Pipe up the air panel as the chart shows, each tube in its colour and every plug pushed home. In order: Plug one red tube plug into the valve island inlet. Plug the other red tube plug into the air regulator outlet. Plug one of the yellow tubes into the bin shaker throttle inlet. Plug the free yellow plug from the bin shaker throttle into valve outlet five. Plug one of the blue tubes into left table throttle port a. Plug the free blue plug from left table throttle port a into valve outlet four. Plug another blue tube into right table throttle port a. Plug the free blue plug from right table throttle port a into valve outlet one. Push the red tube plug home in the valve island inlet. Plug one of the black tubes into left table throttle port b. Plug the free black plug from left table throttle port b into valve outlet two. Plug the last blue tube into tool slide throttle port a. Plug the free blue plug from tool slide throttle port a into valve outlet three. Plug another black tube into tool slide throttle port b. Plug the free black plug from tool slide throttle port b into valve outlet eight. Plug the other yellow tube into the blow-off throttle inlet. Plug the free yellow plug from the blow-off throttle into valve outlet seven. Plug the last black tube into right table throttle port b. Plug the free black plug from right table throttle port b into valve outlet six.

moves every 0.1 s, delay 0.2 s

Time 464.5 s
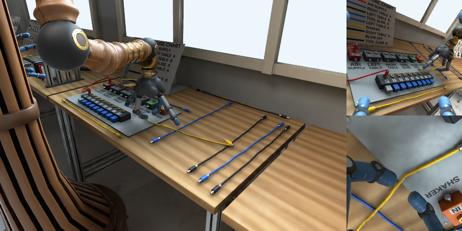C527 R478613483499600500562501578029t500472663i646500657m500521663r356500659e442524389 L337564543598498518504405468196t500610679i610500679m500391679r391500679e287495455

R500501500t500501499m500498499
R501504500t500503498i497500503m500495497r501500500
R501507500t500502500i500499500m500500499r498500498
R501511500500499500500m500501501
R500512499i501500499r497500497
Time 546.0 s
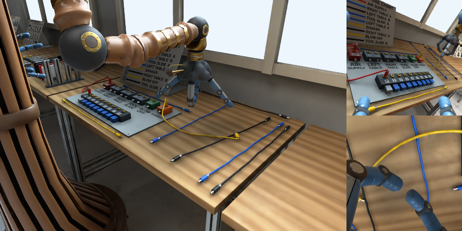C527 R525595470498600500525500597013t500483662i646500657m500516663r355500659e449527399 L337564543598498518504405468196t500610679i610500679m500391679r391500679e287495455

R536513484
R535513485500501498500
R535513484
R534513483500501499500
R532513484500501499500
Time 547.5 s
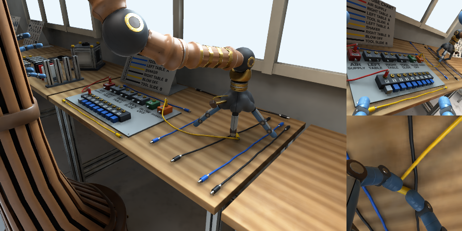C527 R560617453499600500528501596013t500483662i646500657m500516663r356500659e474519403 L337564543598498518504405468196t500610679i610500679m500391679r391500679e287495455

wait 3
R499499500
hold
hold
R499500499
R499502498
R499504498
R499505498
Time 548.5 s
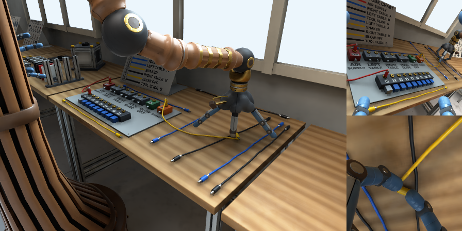C527 R560618452500600499528501596013t500483662i646500657m500516663r356500659e474519403 L337564543598498518504405468196t500610679i610500679m500391679r391500679e287495455

R499506499
R499506500
R499506500
R500506500
R500505500
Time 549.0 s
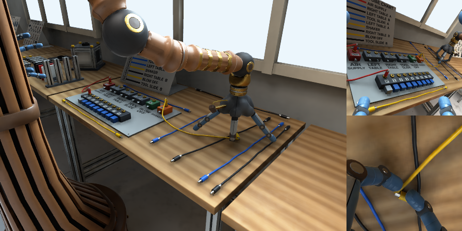C527 R560621452500600500528501596013t500483662i646500657m500516663r356500659e474519404 L337564543598498518504405468196t500610679i610500679m500391679r391500679e287495455

R499503500
hold
hold
R500499501
hold
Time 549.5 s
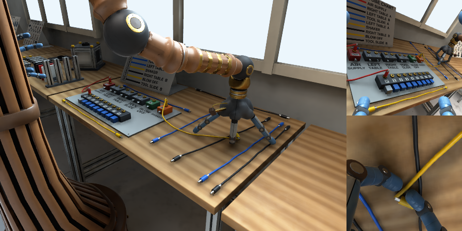C527 R560623451500600499528501596013t500483662i646500657m500516663r356500659e474519405 L337564543598498518504405468196t500610679i610500679m500391679r391500679e287495455

Rt500502500m500498500r498500498
R499499500t500505500m500495500
hold
Rt500505500m500495500
Rt500505500m500495500
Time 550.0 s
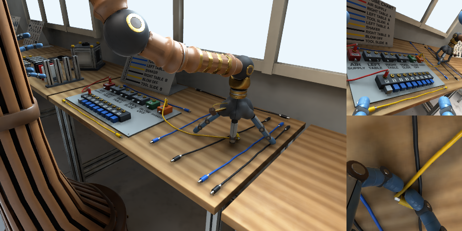C527 R560623452500600499528501596008t500486663i646500657m500514663r357500660e474519405 L337564543598498518504405468196t500610679i610500679m500391679r391500679e287495455

Rm500495500
Rt500505500m500495500
Rt500505500m500493501
Rt500501499m500495499
Rt500504496i498500502m500493495r498500498
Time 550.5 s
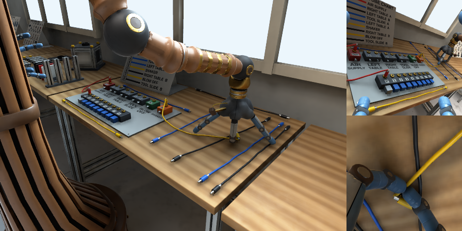C527 R560623452500600499528501596000t500491664i646500657m500510665r357500660e474519405 L337564543598498518504405468196t500610679i610500679m500391679r391500679e287495455

R499499501t500507494i493500506m500491492r502500502
Rr506500505
Ri492500506m500491494r507500506
Ri492500506r507500505
R498500501i492500506
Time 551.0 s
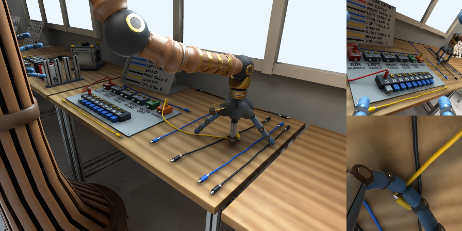C527 R560623452500600499528501596000t500490665i640500662m500509665r361500664e474519405 L337564543598498518504405468196t500610679i610500679m500391679r391500679e287495455

Ri492500505r505500503
Ri492500505r507500505
R499500500i492500505r508500505
Ri492500505r508500505
Ri492500505r508500505
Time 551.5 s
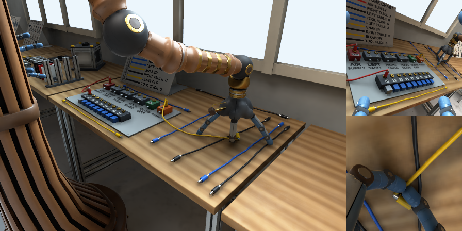C527 R560623452500600499528500596000t500490665i631500669m500509666r364500666e474519405 L337564543598498518504405468196t500610679i610500679m500391679r391500679e287495455

Rr508500505
Rr508500505
Ri494500503
R499500500
R499499500r508500505
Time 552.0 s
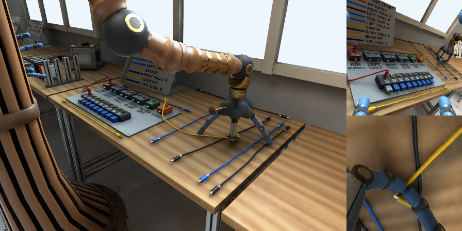C527 R560623452500600500528500596000t500490665i628500671m500509666r367500668e474519404 L337564543598498518504405468196t500610679i610500679m500391679r391500679e287495455

R499496500i494500503r508500505
R499493500r508500505
R499490500e497501499
R499488500r504500502
R498487501
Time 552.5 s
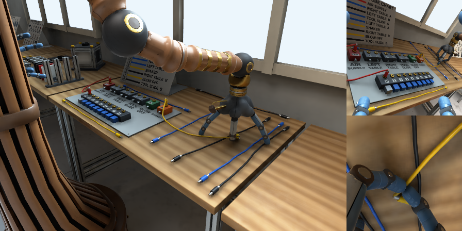C527 R560621452500600499528501596000t500490665i622500674m500509666r375500673e474519404 L337564543598498518504405468196t500610679i610500679m500391679r391500679e287495455

R498486501
R497484501
R496482501
R494481501
R493481501
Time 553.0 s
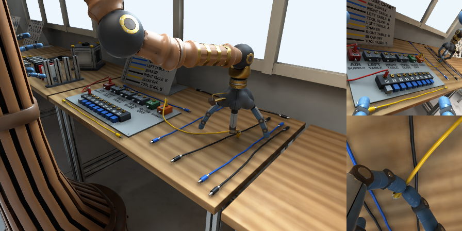C527 R559613452500600499528501596000t500490665i621500674m500509666r379500674e472519402 L337564543598498518504405468196t500610679i610500679m500391679r391500679e287495455

R495485501
R496489501
hold
R499498500
hold
